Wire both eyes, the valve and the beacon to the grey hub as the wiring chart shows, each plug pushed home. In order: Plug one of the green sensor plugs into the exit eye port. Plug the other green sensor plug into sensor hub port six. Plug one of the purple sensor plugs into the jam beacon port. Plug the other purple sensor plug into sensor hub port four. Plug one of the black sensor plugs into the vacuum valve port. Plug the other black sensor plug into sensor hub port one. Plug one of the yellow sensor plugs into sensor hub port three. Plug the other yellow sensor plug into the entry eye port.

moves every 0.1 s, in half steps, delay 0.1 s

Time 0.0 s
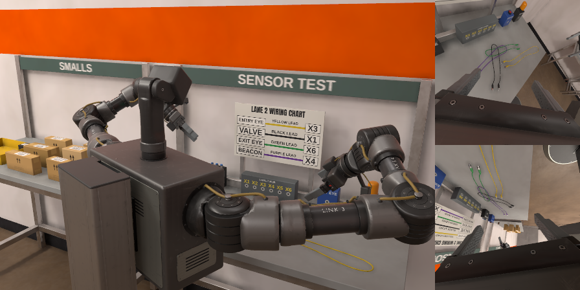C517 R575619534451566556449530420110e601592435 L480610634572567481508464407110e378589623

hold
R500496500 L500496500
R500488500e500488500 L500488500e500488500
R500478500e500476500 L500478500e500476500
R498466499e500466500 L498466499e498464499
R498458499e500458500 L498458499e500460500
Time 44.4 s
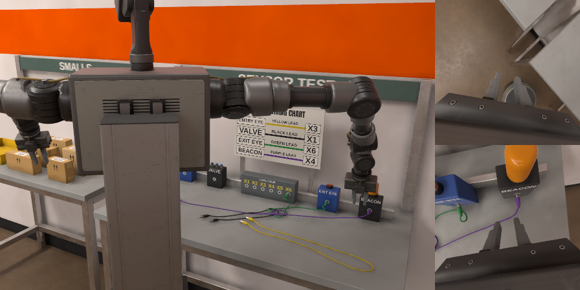C517 R636664601516594531593496462028e608551543 L334626607502594535599494511028e291546542

R364506549493466489500e498512529
R363508546495464491500
R363506543495464491500
R364504542495464491500
R366504543493466492500
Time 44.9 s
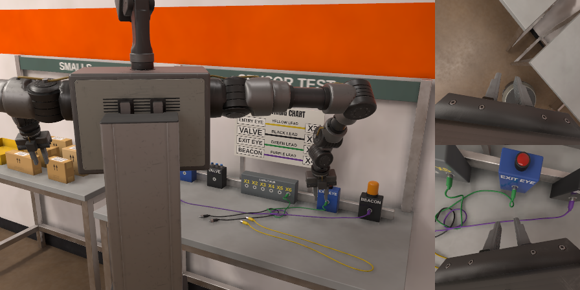C517 R601665613516594531599486493028e607554551 L334626607502594534599494511028e291545542

R362504545492464494500
R363506546491464495500e466536600
R365506544492464497500e456534605
R365504544494466498500e451532606
R360504541493464499500e441534606
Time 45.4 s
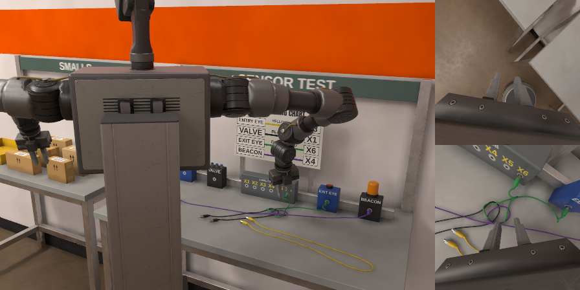C517 R567666624512595530595481525028e600563573 L334626607502594534599494511028e291545542

R361504542493464502500e433530603
R361506542492464504500e426526599
R360506544492462507500e421524593
R360504544494462508500e417520585
R360504541494462511500e416518576
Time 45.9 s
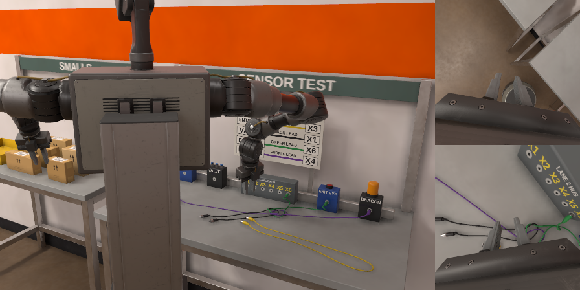C517 R532667635500597526583485554028e583570598 L334627607502594534599494511028e291545542

R360502541496462512500
R360504541496462512500
R360502541497462513500
R359502542498460516500
R360502541501462516500e409512543
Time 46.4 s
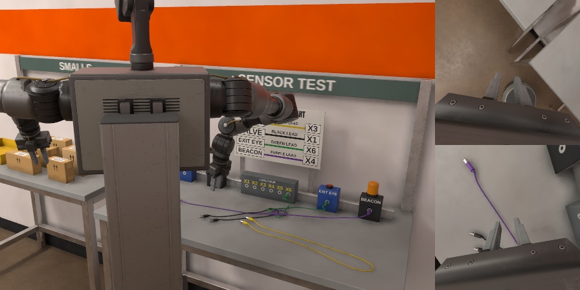C517 R496669646484597519561495579028e561575615 L334626607502594534599494511028e291545542

R371506539502466514500e408510537
R385508535502470514500e418512528
R418516525501478511500
R451522515502488507500
R479518507
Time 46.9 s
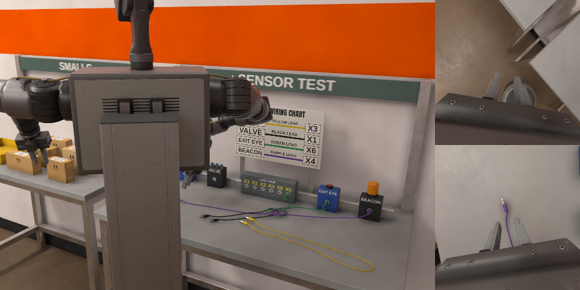C517 R465671655468594512536501593028e539579624 L334627607502594534599494511028e291545542

hold
hold
hold
hold
R493520502500496500500
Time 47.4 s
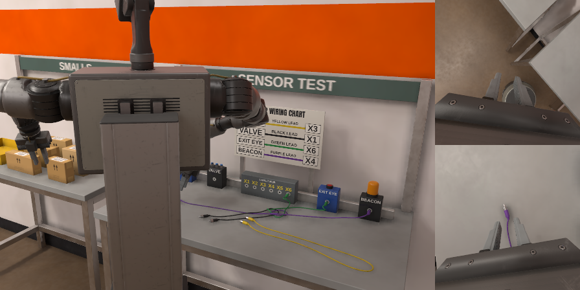C517 R463673656466593512534500594028e536581624 L334626607502594534599494511028e291545542

R485542503500492500500
R480562503500490500500
R478562506500492500500
R482554504
R486534505
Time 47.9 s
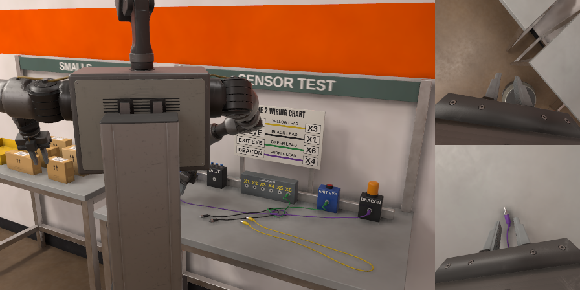C517 R459684657466593510529501596028e529587623 L334627607502594534599494511028e291545542

R494518501
R499504502503500500500
hold
R502500501500500500472
hold
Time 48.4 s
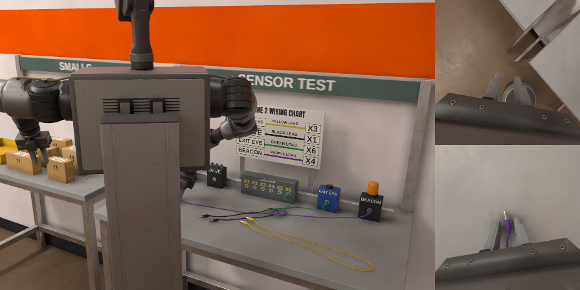C517 R457688657466593510528500596028e526590622 L334626607502594534599494511028e291545542

hold
hold
hold
hold
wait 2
R500482500
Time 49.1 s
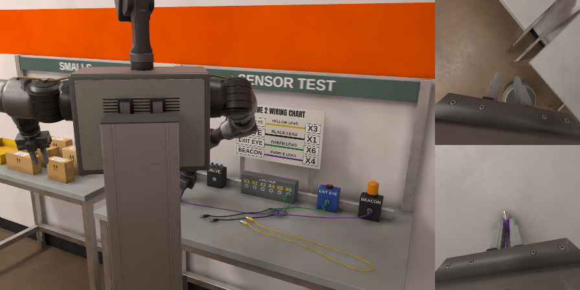C517 R457688657466593510528500596011e526590622 L334627607502594534599494511028e291545542

R501458498e518470509
R506428499501504498500e529452515
R520412497501510496500e540444513
R559422495506534489500e563452503
R605444492511558483500e580464491
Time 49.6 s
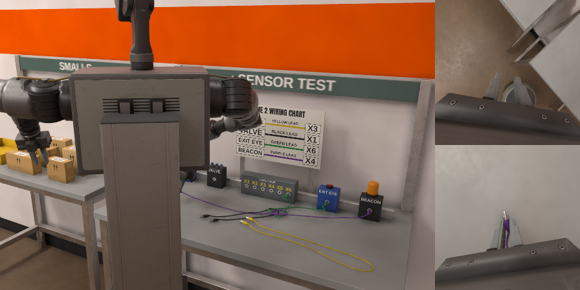C517 R459676657467594512531499595010e531582625 L334627607502594534599494511028e291545542

R634468487512574484500e587482479
R641478488513578490500e585490472
R643488485508578496500e585496465
R643494482505578504500e590498456
R639496481501576508500e592496450
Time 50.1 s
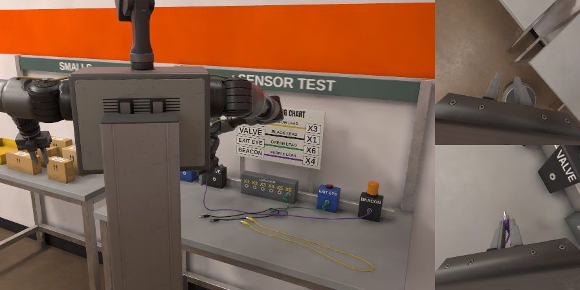C517 R490666654490594533579486560010e552577619 L334626607502594534599494511028e291545542

R640498479499576512500e592494443
R641498478497576513500e588488439
R638496478499574512500e579484440
R638494478500574510500e571480441
R633496479499572507500
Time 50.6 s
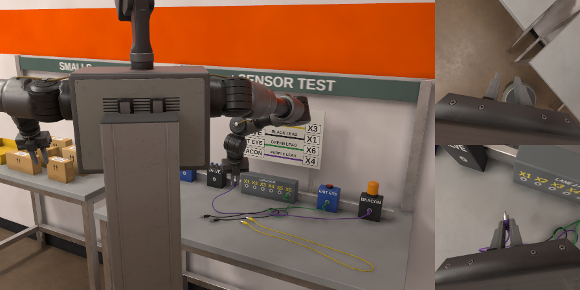C517 R525665649505594535600496498010e575575605 L334626607502594534599494511028e291545542

R614506490501560506500
R593522501500544503500
R570542514500524500500
R552554525500510500500
R536552525
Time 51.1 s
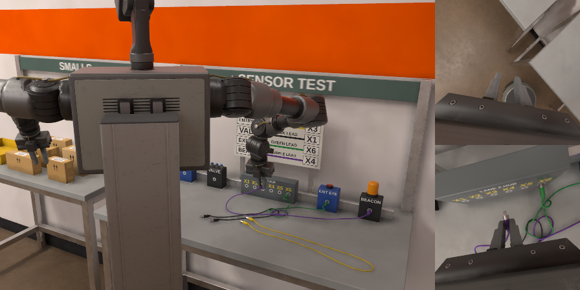C517 R552669647516594530589500454010e585574595 L334626607502594534599494511028e291545542

R523540520
R511520511
R503506502
hold
hold
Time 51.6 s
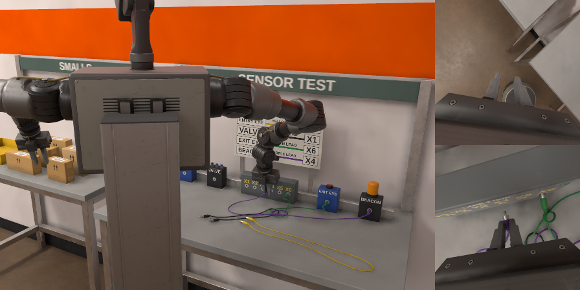C517 R557677652516594530588500453010e584577594 L334626607502594534599494511028e291545542

hold
R505504509
R509508517
R510506520
R509502517e493498509
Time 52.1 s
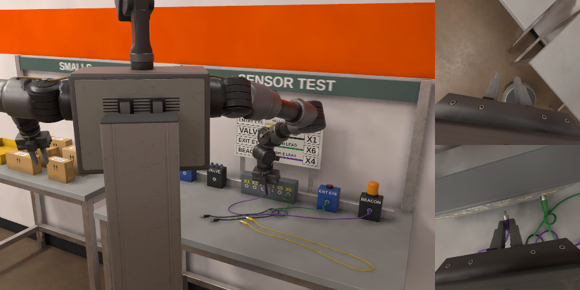C517 R558678653516594530588500453010e583578595 L334626607502594534599494511028e291545542

R508500516e495494509
R507500513
R509500515
R509500517
R511500521
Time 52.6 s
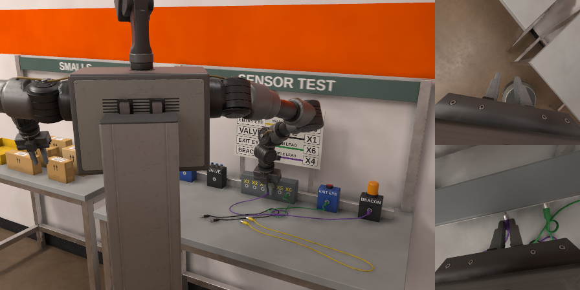C517 R560679656516594529589500453010e582577596 L334627607502594534599494511028e291545542

R513500523
R513500523
R511500516504502498500
hold
hold
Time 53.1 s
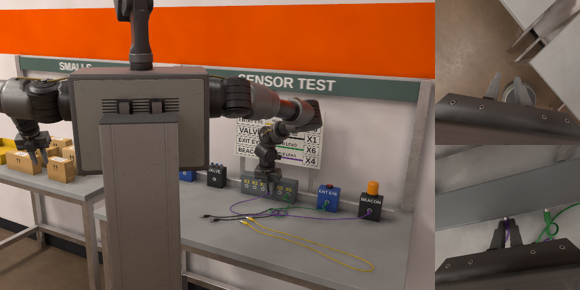C517 R560678657515595528589500454010e581578597 L334626607502594535599494511028e291545542

hold
R507500511
R505502506
R502502501
R498502499
R497502498
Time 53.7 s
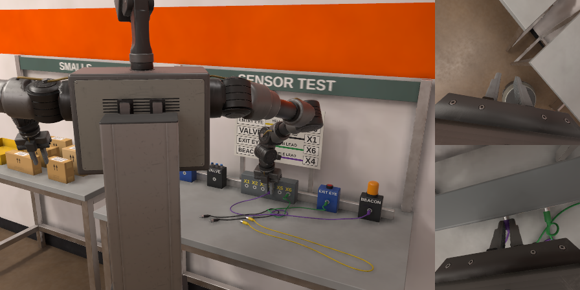C517 R560678657516594530588500453010e582578597 L334626607502594534599494511028e291545542

hold
hold
R497500498499500502518
hold
hold
hold
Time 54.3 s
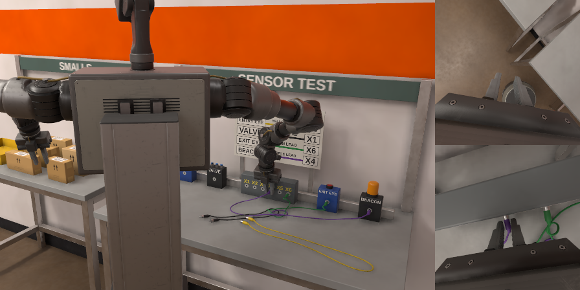C517 R560679657516594530588500453023e582578597 L334627607502594534599494511028e291545542

R501500498
hold
hold
hold
R496482495
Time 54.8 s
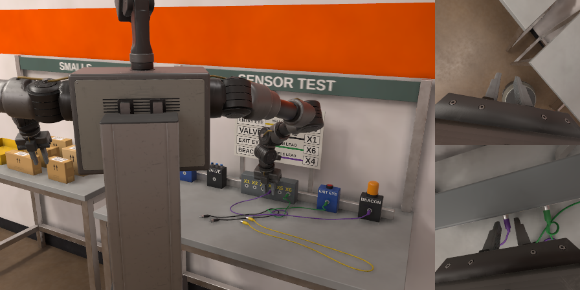C517 R560679657516594530588500453028e582578596 L334626607502594534599494511028e291545542

R491462485
R480440467500498500500
R468432447500490497500
R446446443498464493500
R430472446494438485500e501484506
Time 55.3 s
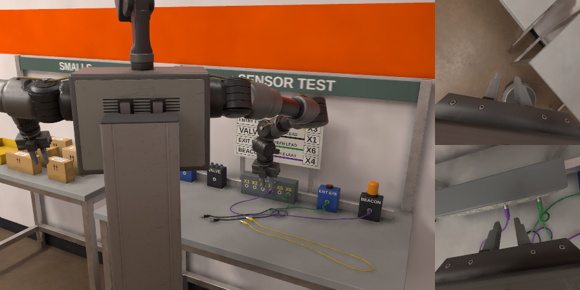C517 R556668651516594531589500455028e586573593 L334627607502594534599494511028e291545542

R423494456492422481500
R424504467493416479500
R425508470493414479500
R426508468493416479500
R427508467493416479500e471508531
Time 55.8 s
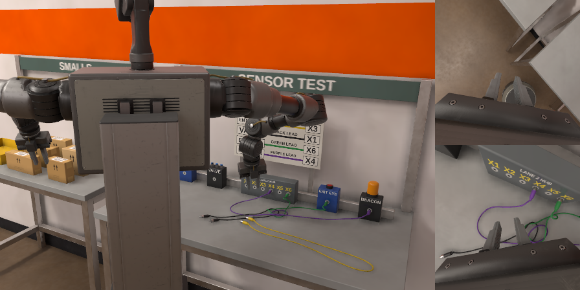C517 R538665640509594534597484519028e584572596 L334627607502594534599494511028e291545542

R427508467494416478500
R428506469493418482500
R427508467490416487500
R429510465484418495500
R430508463480418503500e482498517
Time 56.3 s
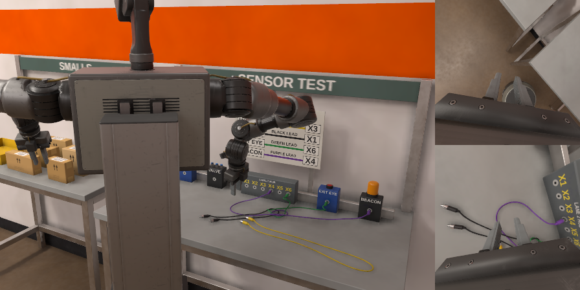C517 R519667632500595531555474579028e576575603 L334627607502594534599494511028e291545542

R431506465475422513500
R436506465473426522500
R439506468475432526500
R445510470479440527500
R459516478486458522500
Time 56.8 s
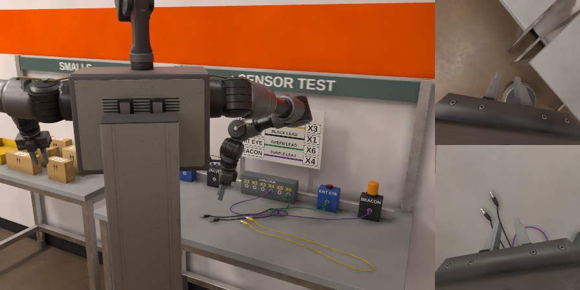C517 R502669623476597504494495600028e573576606 L334627607502594534599494511028e291545542

R473522486492476514500
R486516492497490508500
hold
hold
R500500500500500500500
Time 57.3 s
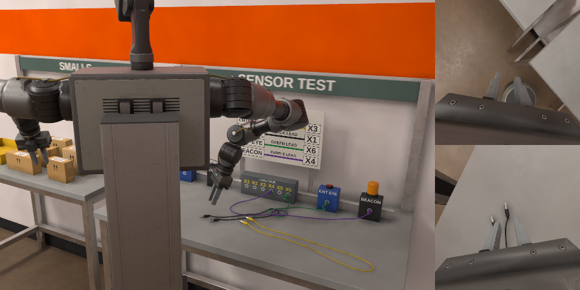C517 R496673620466593491474500596028e571579607 L334627607502594534599494511028e291545542

hold
R496512499
R488530496500504500500
R481550493
R476562492500506500500e472538504
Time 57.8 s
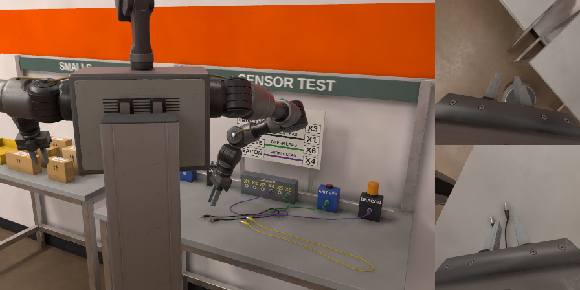C517 R495676619466593491474500597028e570581607 L334627607502594534599494511028e291545542

R479558494
R484546495
R491526498
R497512498
R500502500
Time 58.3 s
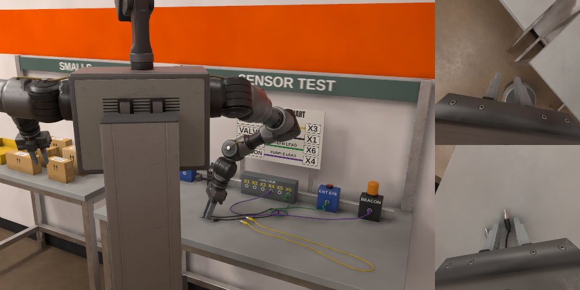C517 R490688618465593491477500597028e564589608 L334627607502594534599494511028e291545542

hold
R500502500500500500472
hold
hold
hold
